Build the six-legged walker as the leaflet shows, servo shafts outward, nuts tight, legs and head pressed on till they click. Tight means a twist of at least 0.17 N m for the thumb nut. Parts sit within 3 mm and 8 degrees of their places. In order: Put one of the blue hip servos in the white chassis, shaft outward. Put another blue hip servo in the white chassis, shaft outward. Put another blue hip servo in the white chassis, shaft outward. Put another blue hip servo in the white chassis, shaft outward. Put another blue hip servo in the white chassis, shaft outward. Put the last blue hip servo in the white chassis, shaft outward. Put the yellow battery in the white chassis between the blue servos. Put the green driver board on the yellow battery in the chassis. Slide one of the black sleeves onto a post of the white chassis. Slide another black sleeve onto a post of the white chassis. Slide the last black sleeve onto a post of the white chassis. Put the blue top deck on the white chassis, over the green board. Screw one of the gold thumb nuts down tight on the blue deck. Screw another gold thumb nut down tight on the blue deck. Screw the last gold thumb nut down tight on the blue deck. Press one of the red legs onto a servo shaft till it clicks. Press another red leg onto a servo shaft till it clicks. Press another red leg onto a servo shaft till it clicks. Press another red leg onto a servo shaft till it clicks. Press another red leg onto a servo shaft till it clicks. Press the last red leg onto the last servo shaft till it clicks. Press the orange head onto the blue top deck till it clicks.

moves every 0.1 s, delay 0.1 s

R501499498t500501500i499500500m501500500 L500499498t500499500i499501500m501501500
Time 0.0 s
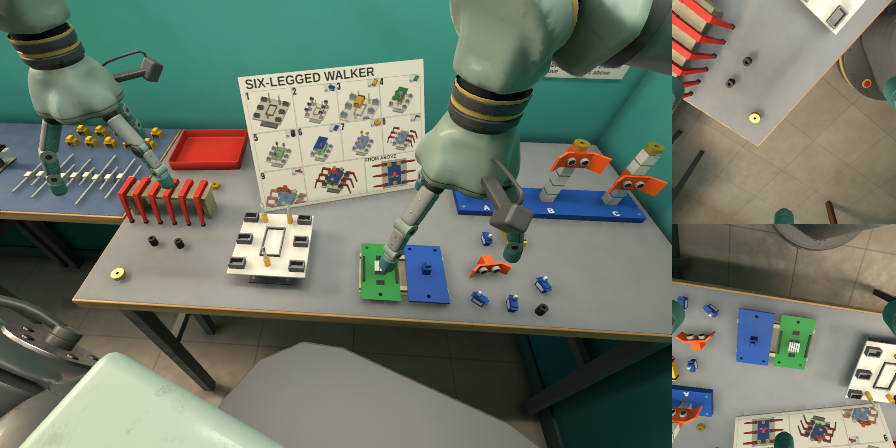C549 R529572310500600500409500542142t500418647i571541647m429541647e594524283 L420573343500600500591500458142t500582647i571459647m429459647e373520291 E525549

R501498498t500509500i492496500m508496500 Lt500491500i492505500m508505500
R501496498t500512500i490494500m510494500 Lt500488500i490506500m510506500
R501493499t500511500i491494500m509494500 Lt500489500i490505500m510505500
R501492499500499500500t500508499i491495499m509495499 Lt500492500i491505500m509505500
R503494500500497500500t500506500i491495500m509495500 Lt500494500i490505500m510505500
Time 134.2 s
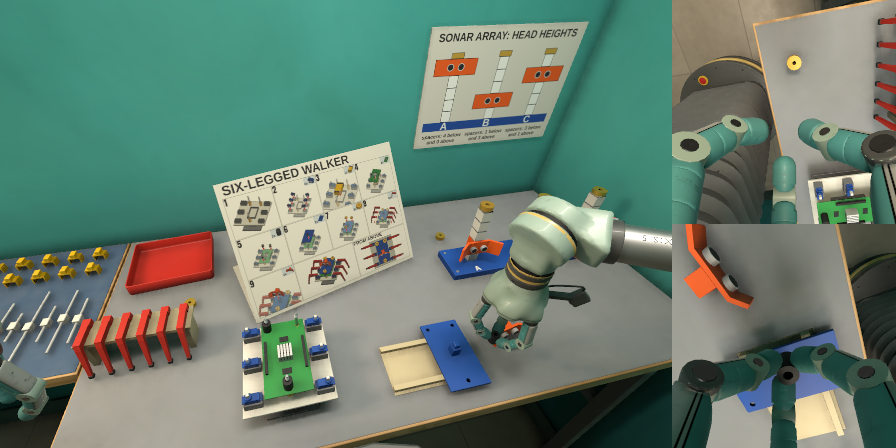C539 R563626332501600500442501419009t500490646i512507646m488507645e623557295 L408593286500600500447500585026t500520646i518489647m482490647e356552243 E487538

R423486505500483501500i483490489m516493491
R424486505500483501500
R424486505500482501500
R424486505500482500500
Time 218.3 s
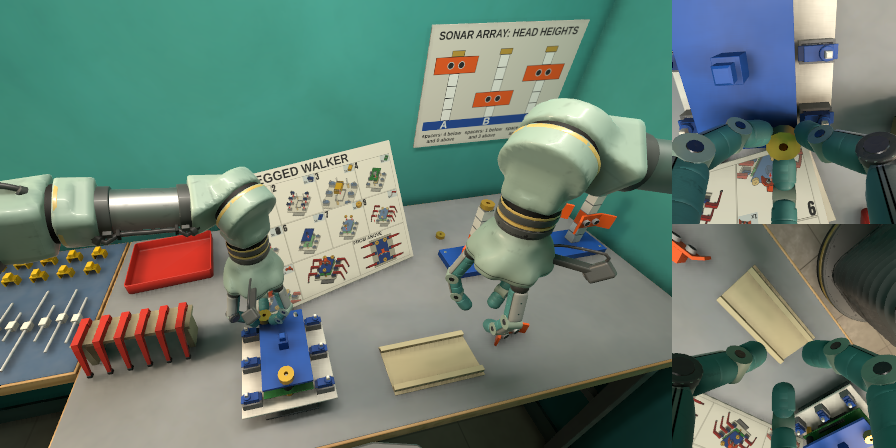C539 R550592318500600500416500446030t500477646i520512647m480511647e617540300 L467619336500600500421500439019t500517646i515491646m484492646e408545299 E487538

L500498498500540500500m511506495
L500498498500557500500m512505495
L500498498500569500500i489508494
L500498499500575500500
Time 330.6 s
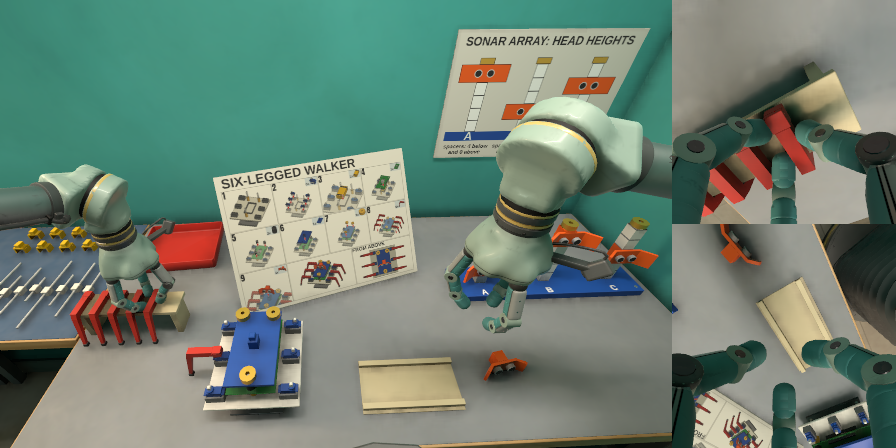C539 R550592319500600500416500446031t500477647i520511647m480512647e617544301 L407626352500600500600500504019t500518647i515491647m486491647e389541288 E487538

Lt500501499m506504499
Lm506505499
Li500500499m506504499
Lt500496499i495503498m503503498
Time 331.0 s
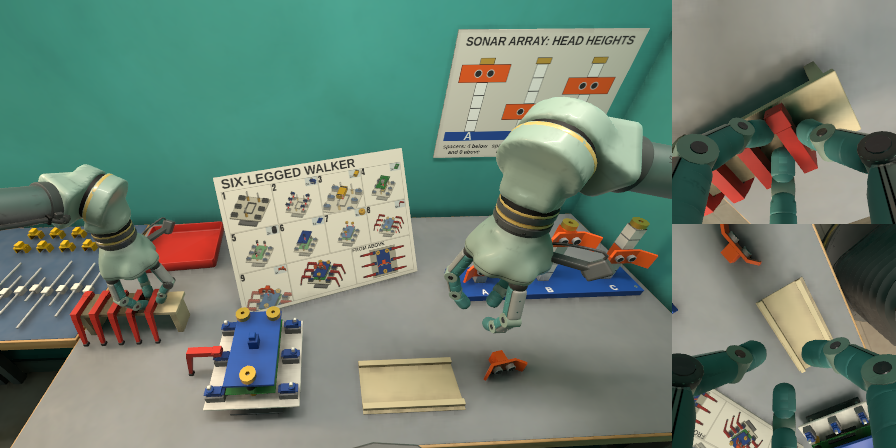C539 R550592319500600500416500446031t500477647i520511647m480512647e617544301 L407626352500600500600500504016t500519647i515492647m491494648e389541288 E487538

Lt500495498i494503497m503502497
L500499494m502503497
L501499484i498502499
L501499474t500496499i498502499m503503498
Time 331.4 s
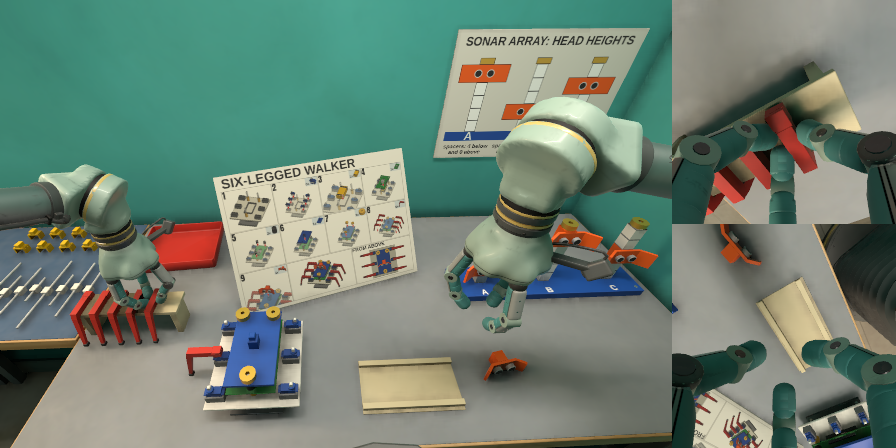C539 R550592319500600500416500446031t500477647i520511647m480512647e617544301 L407626351500600500600500504012t500518646i510493645m492494646e388541287 E487538

L501498467
L500501470503500500500
L500505478508500500500
L500507487510500500500
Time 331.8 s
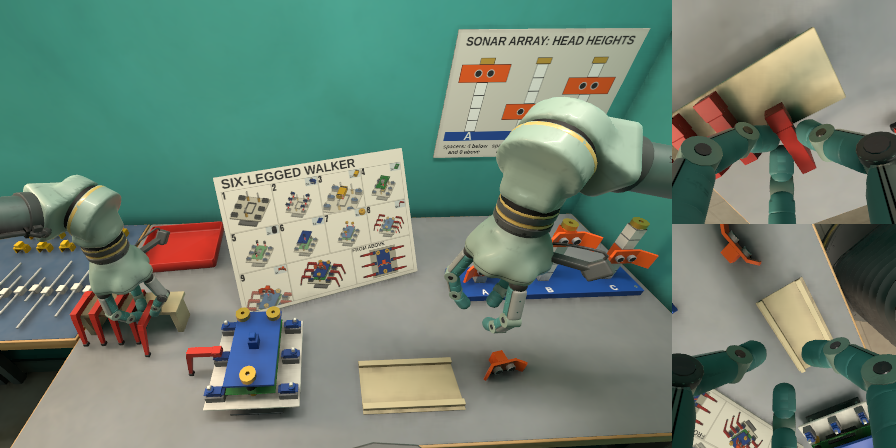C539 R550592319500600500416500446031t500477647i520511647m480512647e617544301 L408626342500600502600500504011t500518647i509493645m492493646e381538281 E487538

hold
hold
hold
Lm499503500
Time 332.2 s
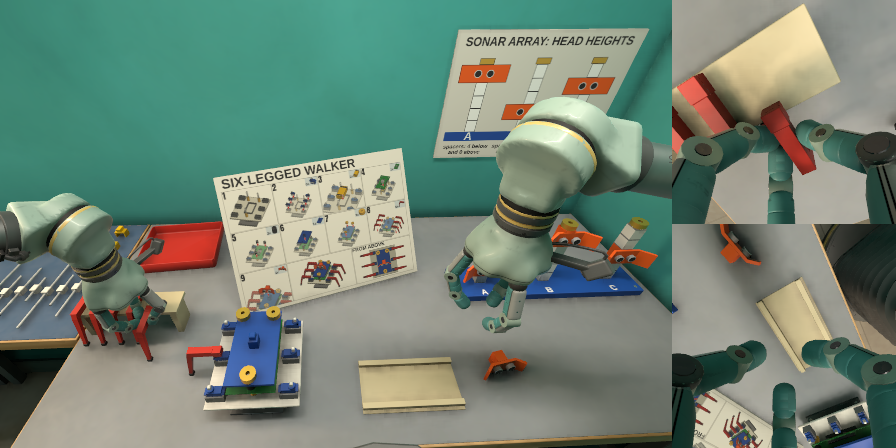C539 R550592319500600500416500446031t500477647i520511647m480512647e617544301 L408628340500600510600500504010t500518647i509493645m494494645e378539278 E487538

L500501498
Lt500495498i497503499m501504499
Lt500491496i492506496m506507496
Lt500487494i487509492m511510493
L502496498499502500500t500487494
L504491498499506501500t500486494m510510493
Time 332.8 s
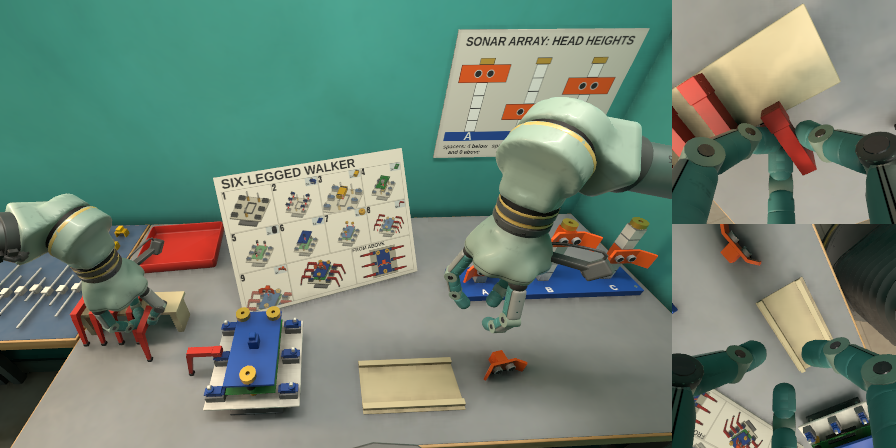C539 R550592319500600500416500446031t500477647i520511647m480512647e617544301 L408628340500600510600500503007t500517646i508494645m495495645e378539278 E487538

L510487499498513502500
L515486499498520502500
L520488499497526502500
L523490500497530503500e517491514
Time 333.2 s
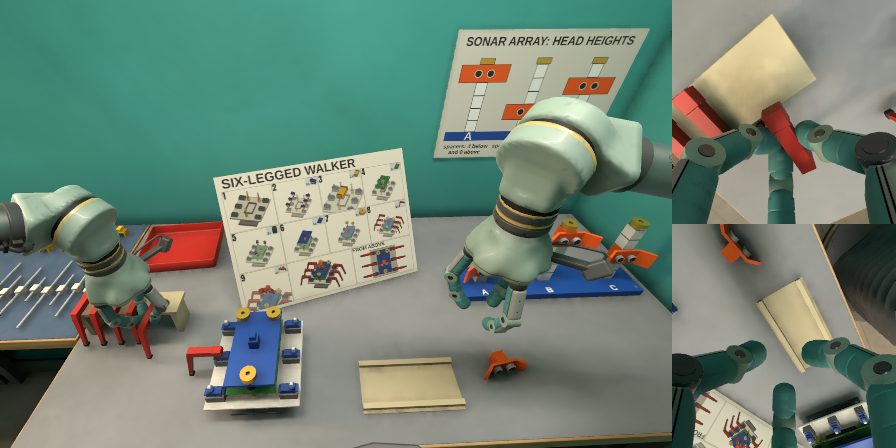C539 R550592319500600500416500446031t500477647i520511647m480512647e617544301 L412624340499600507599502485007t500517647i507494644m495495645e381536280 E487538

L526492500496534503500e521491517
L528493500496536503500e523491518
L527494499496536502500
L526494499496535502500t500486493i489509492
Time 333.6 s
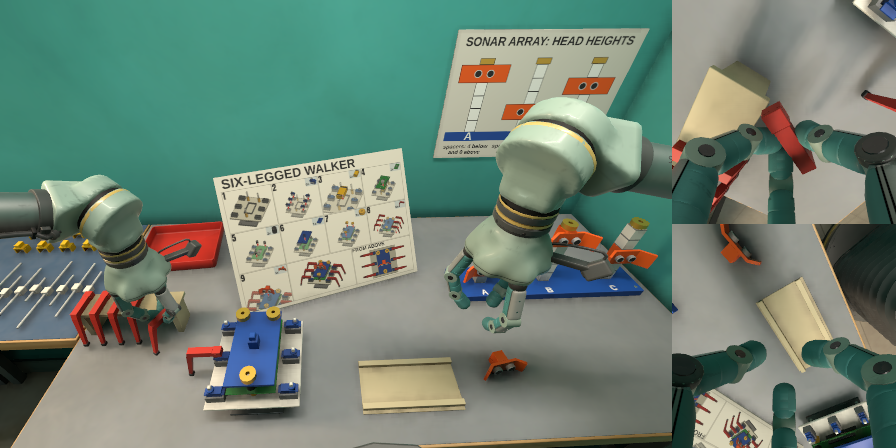C539 R550592319500600500416500446031t500477647i520511647m480512647e617544301 L421622340498600503585503448007t500517647i507494644m495495645e387532284 E487538

L525495499496534501500
L526495500495535501500
L530496500494540500500m509511493
L535497500494546500500
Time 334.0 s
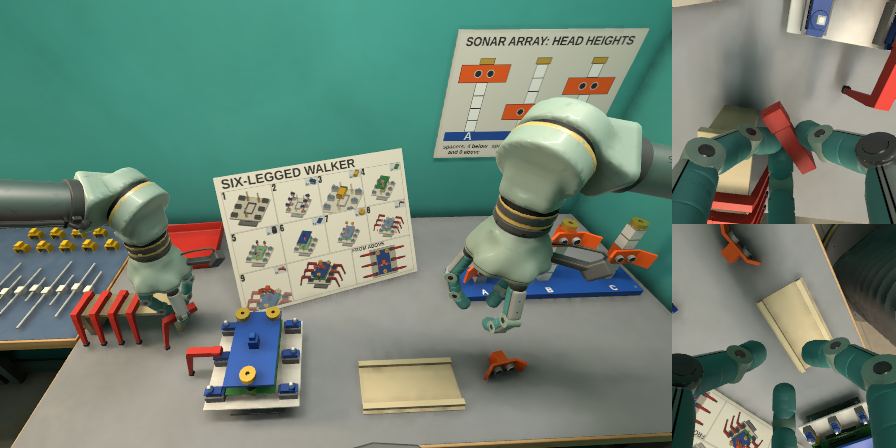C539 R550592319500600500416500446031t500477647i520511647m480512647e617544301 L429621340497600499558501418007t500517647i508495644m495495645e394531289 E487538

L536499499494547500500
L532500499494543500500
L523503499496531499500
L514506498497520499500
